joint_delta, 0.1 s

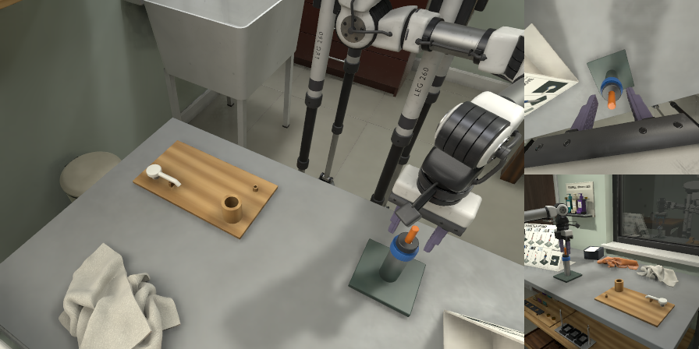R joints -90 96 81 102 82 97 166, 633 310 160, 0 0 -100, 1 -100 0, 52. Torso joints 608. Base. Camera 1050 299 678, -54 -39 -75, -59 80 1

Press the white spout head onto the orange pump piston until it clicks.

R506522477483476521504500 B500500500
